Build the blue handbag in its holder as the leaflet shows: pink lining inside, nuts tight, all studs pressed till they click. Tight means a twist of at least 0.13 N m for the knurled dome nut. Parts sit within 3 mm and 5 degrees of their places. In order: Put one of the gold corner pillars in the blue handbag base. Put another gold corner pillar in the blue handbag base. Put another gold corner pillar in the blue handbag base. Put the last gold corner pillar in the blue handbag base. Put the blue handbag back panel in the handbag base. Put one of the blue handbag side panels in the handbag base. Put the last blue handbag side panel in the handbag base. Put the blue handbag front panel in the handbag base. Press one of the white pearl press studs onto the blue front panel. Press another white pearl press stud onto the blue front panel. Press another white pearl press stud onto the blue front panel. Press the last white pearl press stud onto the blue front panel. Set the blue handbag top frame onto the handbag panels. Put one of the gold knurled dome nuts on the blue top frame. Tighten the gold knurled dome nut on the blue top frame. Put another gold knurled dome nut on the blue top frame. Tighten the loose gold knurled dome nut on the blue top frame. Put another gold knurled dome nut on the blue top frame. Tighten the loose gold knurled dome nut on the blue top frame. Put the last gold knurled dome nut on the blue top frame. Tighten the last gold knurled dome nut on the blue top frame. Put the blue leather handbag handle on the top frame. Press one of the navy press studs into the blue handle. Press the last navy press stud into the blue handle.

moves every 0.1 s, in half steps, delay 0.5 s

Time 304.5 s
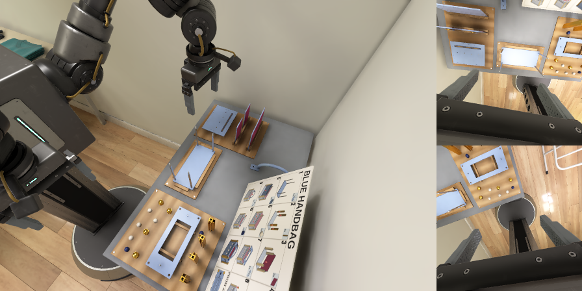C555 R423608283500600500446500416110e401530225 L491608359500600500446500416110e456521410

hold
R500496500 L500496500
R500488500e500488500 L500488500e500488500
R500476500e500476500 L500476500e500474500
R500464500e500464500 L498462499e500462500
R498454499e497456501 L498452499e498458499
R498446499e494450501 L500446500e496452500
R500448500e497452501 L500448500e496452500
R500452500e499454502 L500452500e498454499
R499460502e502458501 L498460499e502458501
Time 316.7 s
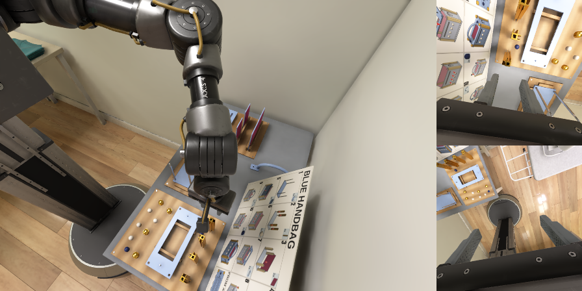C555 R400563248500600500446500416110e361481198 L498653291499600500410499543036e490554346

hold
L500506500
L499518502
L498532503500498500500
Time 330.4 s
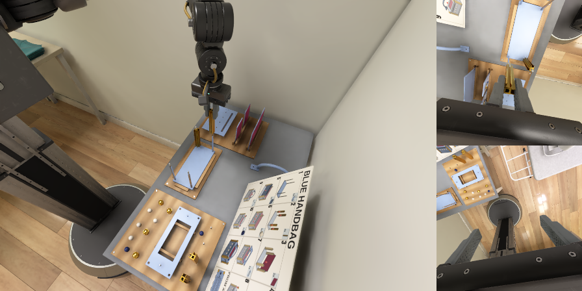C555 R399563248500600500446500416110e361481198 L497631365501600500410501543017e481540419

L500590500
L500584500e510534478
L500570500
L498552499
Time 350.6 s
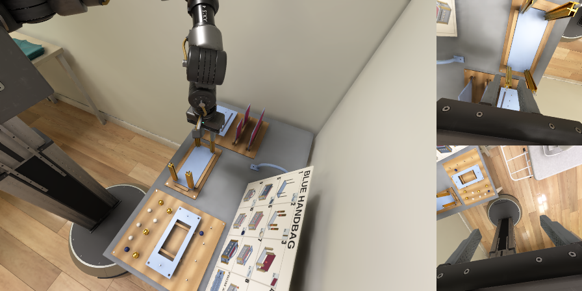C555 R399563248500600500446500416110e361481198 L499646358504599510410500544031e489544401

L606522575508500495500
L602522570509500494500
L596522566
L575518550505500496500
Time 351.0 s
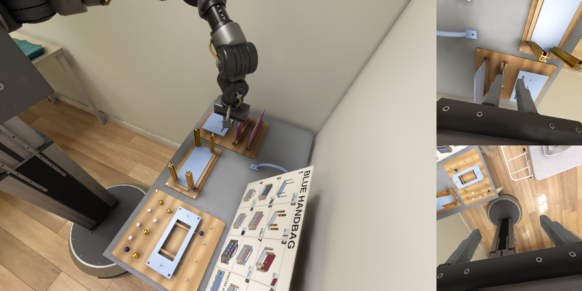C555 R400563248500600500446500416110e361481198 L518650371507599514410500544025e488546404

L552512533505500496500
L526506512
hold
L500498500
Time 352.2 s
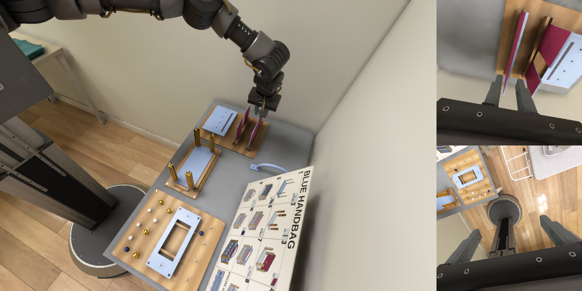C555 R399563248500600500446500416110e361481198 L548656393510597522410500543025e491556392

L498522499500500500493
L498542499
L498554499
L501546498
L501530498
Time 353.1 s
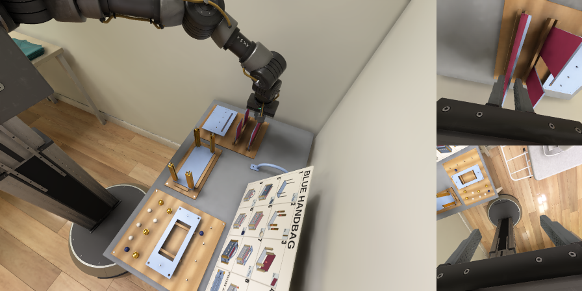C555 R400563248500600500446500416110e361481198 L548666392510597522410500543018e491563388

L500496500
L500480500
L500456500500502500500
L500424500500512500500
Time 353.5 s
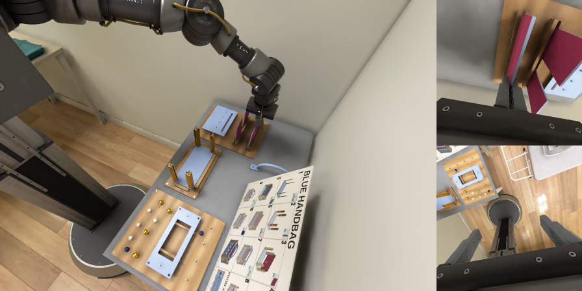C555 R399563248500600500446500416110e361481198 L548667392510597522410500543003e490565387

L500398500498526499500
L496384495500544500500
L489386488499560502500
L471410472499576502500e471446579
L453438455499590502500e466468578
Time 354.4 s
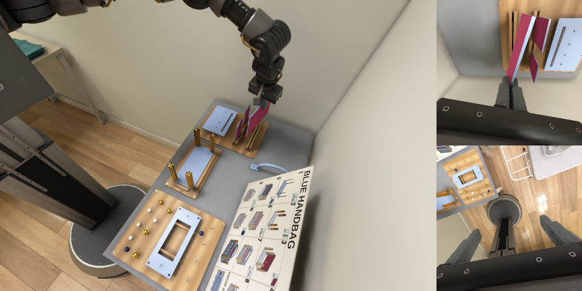C555 R399563248500600500446500416110e361481198 L547642391516597517426500567003e489544403

L407492419500616504500
L408492422501616503500e496490502
L406492421501618503500
L405490422502618504500
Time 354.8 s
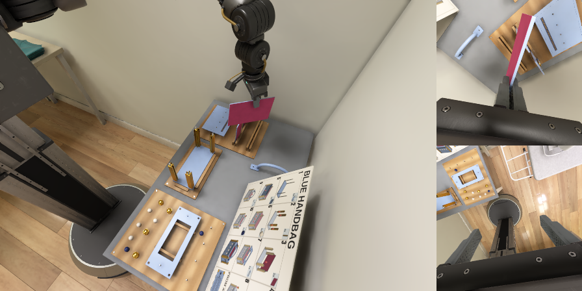C555 R399563248500600500446500416110e361481198 L535633380523597504485500599003e482539417

L405488422502614504500
L405490425503614502500
L413492432502606501500e527480446
L423494441502594501500
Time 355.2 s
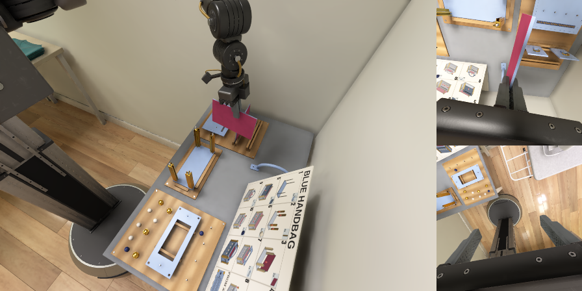C555 R399563248500600500446500416110e361481198 L517631364518598488561499579003e479538422

L443496456501568503500
L461498472501546503500
L481498488502522501500
L495500497500508500500
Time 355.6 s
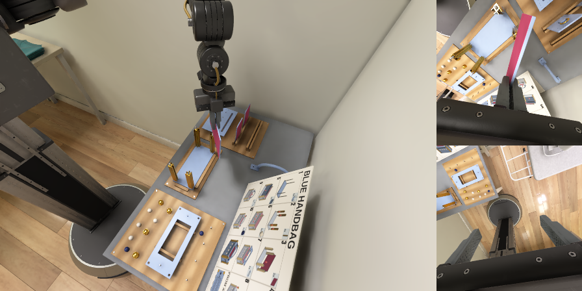C555 R399563248500600500446500416110e361482198 L498628349503598481599499511003e482536416

L498500499
hold
hold
hold
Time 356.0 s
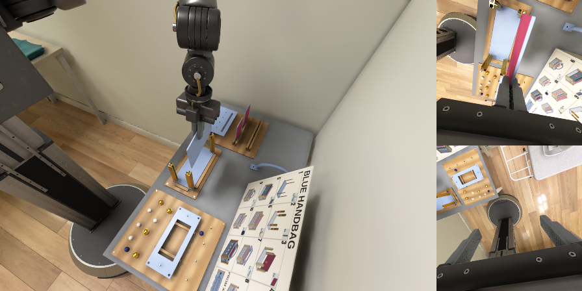C555 R399563248500600500446500416110e362481198 L486627339492598483591500458003e487533406

hold
L500498500
hold
hold
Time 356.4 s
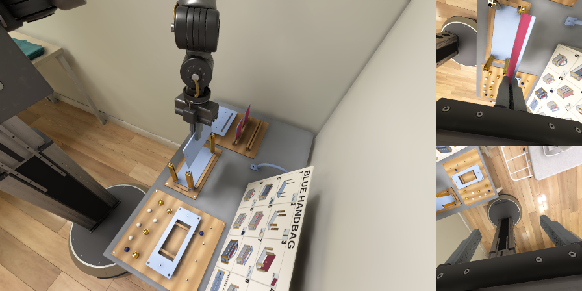C555 R399563248500600500446500416110e361481198 L485627339492598483590500457003e487533406

L500498500
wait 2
L501514503
L502530504
L504536505
L503532502
L500522500
L498514499497500501500
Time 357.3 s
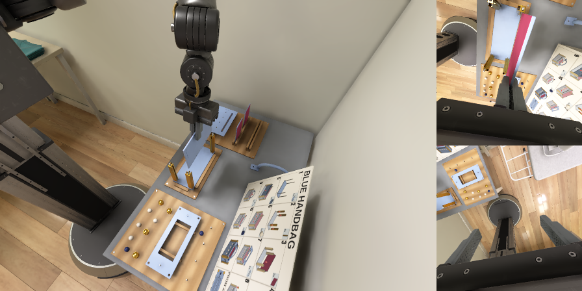C555 R399563248500600500446500416110e361481198 L486627339492598483590500457003e487533406

L498512499
L500514500497500501500
L501518503496500502500e497520512
L502522504493500503500e493530519
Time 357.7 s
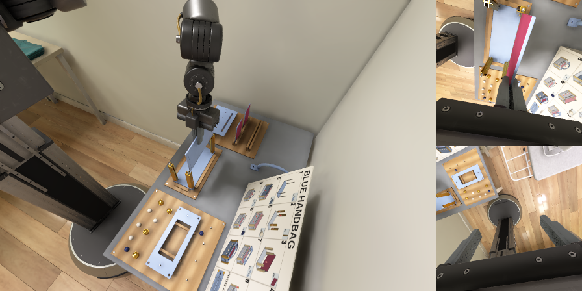C555 R400563248500600500446500416110e361481198 L486634340492598483590500457003e487536405

L502532504493500503500
L502544504494500501500
L501562503497500501500
L500576500
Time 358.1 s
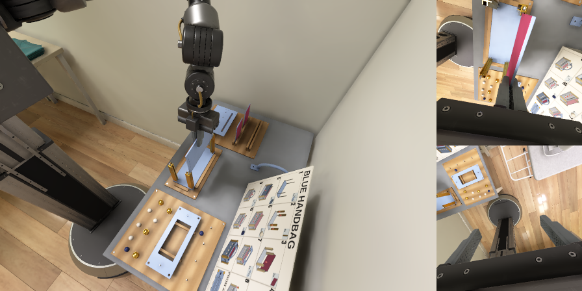C555 R399563248500600500446500416110e361481198 L486637340491598481590500457003e487539406

L501582498
L501576498
L500556500
L500536500
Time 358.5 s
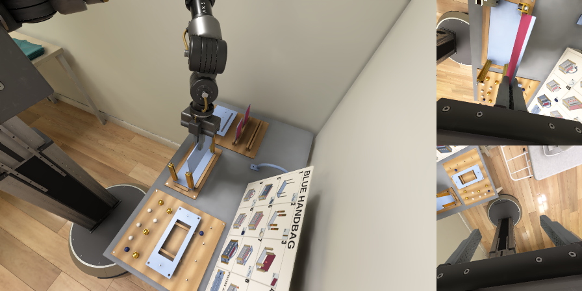C555 R399563248500600500446500416110e361481198 L486644341490597478590500456003e486544408

L500516500
hold
L500500500
hold
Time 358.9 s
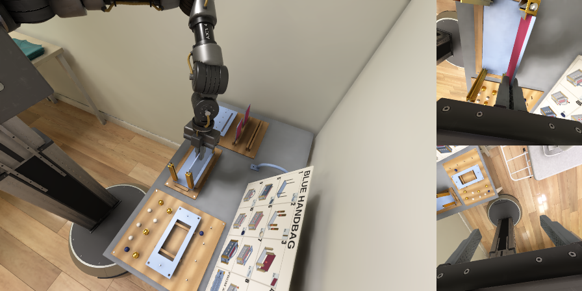C555 R400563248500600500446500416110e361481198 L487661340489597478590500456003e488555404

hold
L500498500500500500515
hold
hold
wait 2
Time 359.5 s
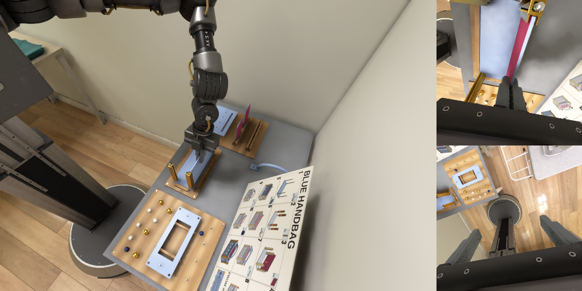C555 R399563248500600500446500416110e361481198 L487664341489597478590500456003e488556403

hold
L500490500
L500472500e500478507
L501444503e500460512
L501418506504500498500e497446519
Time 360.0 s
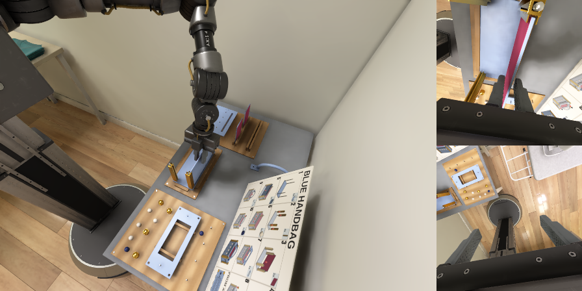C555 R399563248500600500446500416110e361481198 L487664341489597478590500456018e488556403

L522422526508500495504
L552454560510500495500
L579488588514500497500
L590508600515500495500
L592516602514500493500
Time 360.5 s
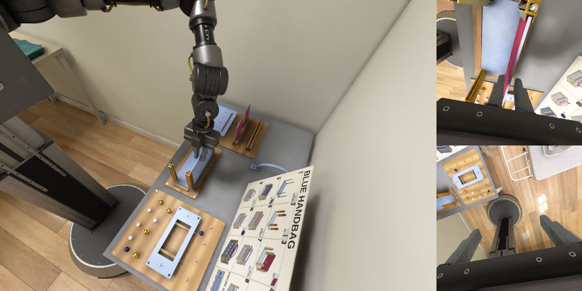C555 R400563248500600500446500416110e361481198 L487658341490597478590500456018e488552405

L591524603514500493500
L587528601514500493500
L583530596514500493500
L572526580512500493503
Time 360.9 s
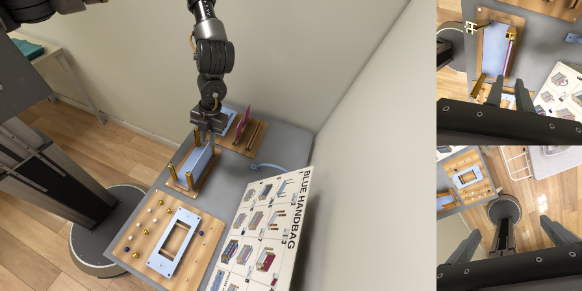C555 R399563248500600500446500416110e361481198 L495648351493598484590500456022e485545411

L553520558509500496500
L532512535507500497500
L514504516
hold
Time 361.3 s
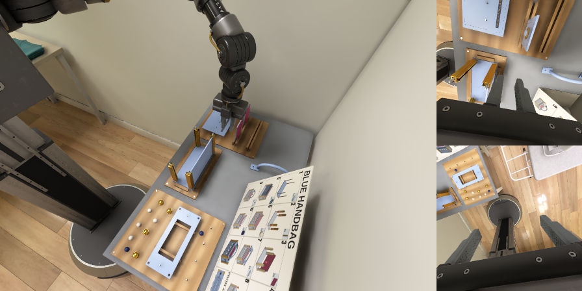C555 R399563248500600500446500416110e361481198 L516652374497600494590500456022e484547414

hold
hold
hold
hold
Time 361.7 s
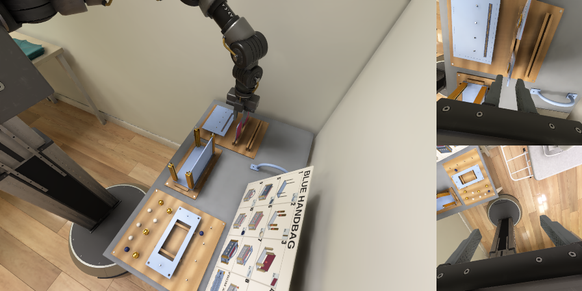C555 R400563248500600500446500416110e361481198 L525656384499600499590501456025e485549412

L501516498500500500493
L501530498
L500536500
L502534501
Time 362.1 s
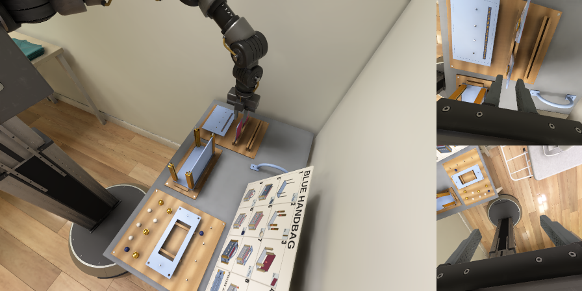C555 R399563248500600500446500416110e361481198 L526656385500600500590500456025e485549412

L502522501
L500510500500498500482
hold
hold
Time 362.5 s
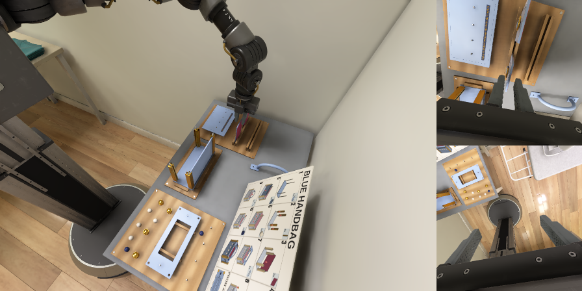C555 R399563248500600500446500416110e361481198 L526661385500600500590500456018e485551410

hold
L500496500
L500480500
L500456500
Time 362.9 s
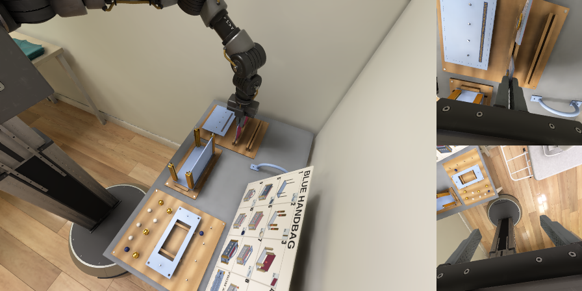C555 R400563248500600500446500416110e361481198 L526664385500600500590500457003e486553409

L500422500501488498500
L499394502501472498500
L496378500503458499500
L492376495504448500500
L480392480506444502500
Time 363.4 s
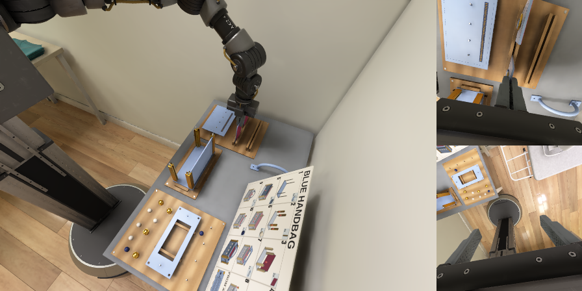C555 R400563248500600500446500416110e361481198 L526661385500600500590500457002e485551410

L464416460506442502500
L442450434506442502500e508470479
L425476414506442502500e518470461
L413492402505444503500e523478449
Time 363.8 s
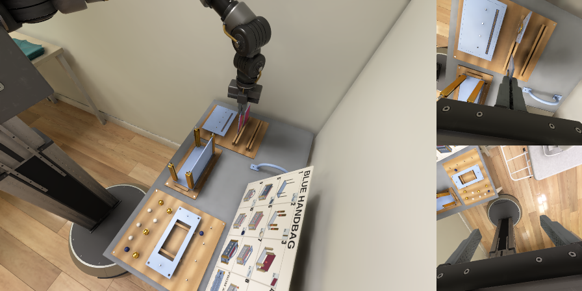C555 R399563248500600500446500416110e361481198 L526643385501600501596499472002e483543416

L408496398504444505500e527478436
L405498396504442505500e529482426
L406498395504442505500e528484418
L406500395504442505500
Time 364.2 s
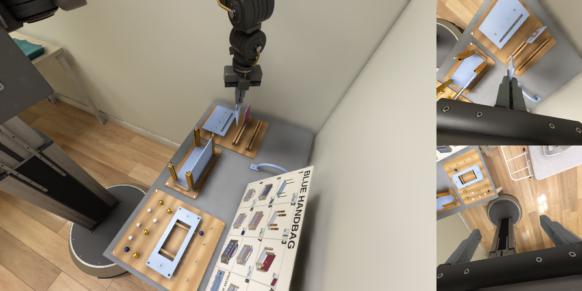C555 R399563248500600500446500416110e361481198 L519626377500600504599499512002e482536417

L408500396502442504500
L410498400501446506500e517484406
L416498408501450506500e512480408
L435498430501462506500
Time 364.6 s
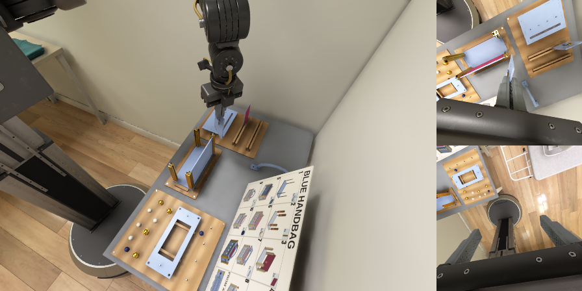C555 R399563248500600500446500416110e361481198 L501624357496600508587499550002e487531405

L456500453501474503500
L479500477501486503500
hold
hold
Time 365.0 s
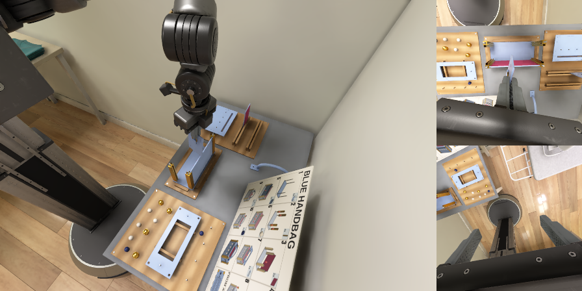C555 R399563248500600500446500416110e361481198 L483624337491599507561500579002e492530387

hold
hold
L498514499498500499500
L497528501
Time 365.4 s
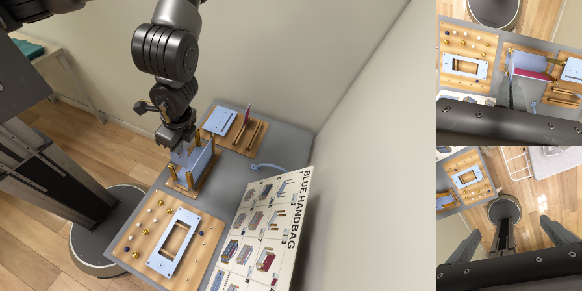C555 R399563248500600500446500416110e361481198 L473624326488599506544500590002e493529376

L497534501
L497530501499500497500
L498522499
L497516501499500497500
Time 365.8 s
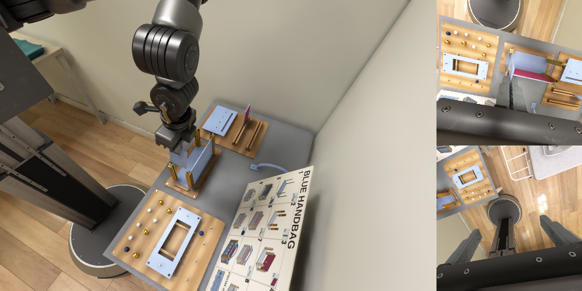C555 R399563248500600500446500416110e361481198 L473624326487599506543500590002e493529376

L497512501498500496500
L496512502496500495500
L496512502497498493500
L495514504495498492500
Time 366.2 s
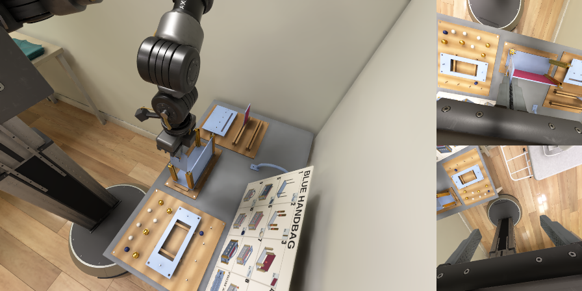C555 R400563248500600500446500416110e361481198 L473630326488599505543500590002e493533375

L492518505495500490500
L490524505494500487500
L491536504495500490500
L493550503495500492500
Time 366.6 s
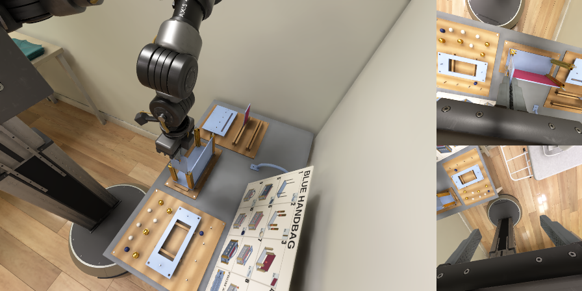C555 R399563248500600500446500416110e361481198 L472633326491600504543500590002e494536375

L497566501e501546491
L500576500e499554487
L500574500e497552486
L500566500
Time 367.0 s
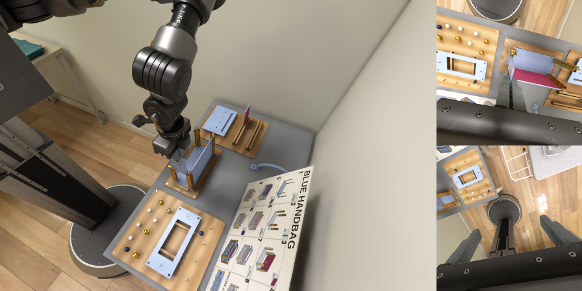C555 R399563248500600500446500416110e361481198 L471637327498600501543500590002e494540375

L500548500
L500532500
L500516500
hold
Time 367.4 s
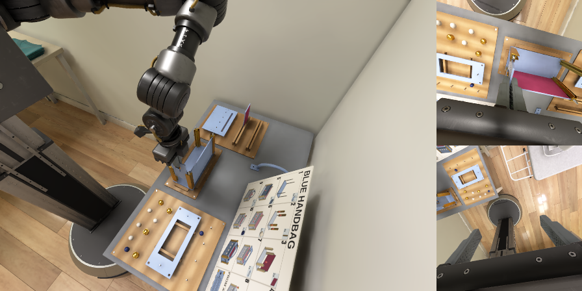C555 R399563248500600500446500416110e361481198 L470651328501600499543500590002e494550373

hold
hold
L500498500500500500516
hold
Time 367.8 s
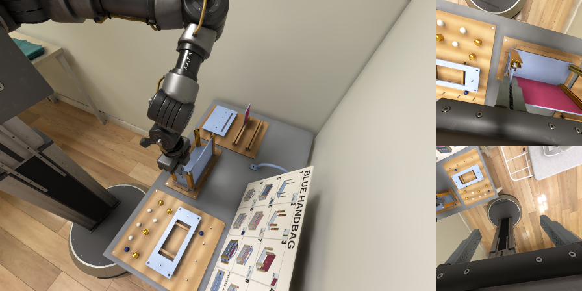C555 R399563248500600500446500416110e361481198 L470660328501600499543500590002e493555372

L500500500
hold
L500490500
L500470500
L511450512500492500500
